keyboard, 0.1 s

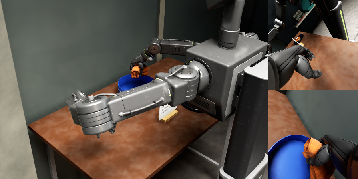R 22 834 1535, 0 100 0, -95 0 31, 19, tips 12 17 105, 18 49 106, 3 48 105, -11 43 103, -23 43 91. L -106 813 992, 0 100 0, -88 0 -48, 44, tips 13 -11 105, 17 -67 105, 3 -68 105, -11 -68 102, -24 -70 92. Base. Camera 952, 1 52 85, 100 -1 0

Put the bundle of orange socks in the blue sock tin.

R> d1 f11 w1 x15
